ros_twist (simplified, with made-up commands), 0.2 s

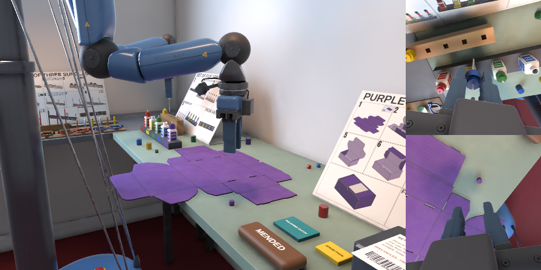R 337 -411 147, 0 0 -100, -77 -64 0, 30. L 471 328 181, 1 0 -100, -42 -91 -1, 23. Base. Camera -81 -1070 366, 44 86 -24, 89 -46 -1

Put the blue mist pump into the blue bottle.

right_twist: {linear: {x: 0.000, y: 0.000, z: 0.000}, angular: {x: 0.00, y: 0.00, z: 0.00}}
right_gripper: {position: 0.030}
left_twist: {linear: {x: -0.043, y: -0.069, z: 0.004}, angular: {x: -0.02, y: 0.02, z: 1.85}}
left_gripper: {position: 0.000}
cmd_vel: {linear: {x: 0.000, y: 0.000}, angular: {z: 0.00}}
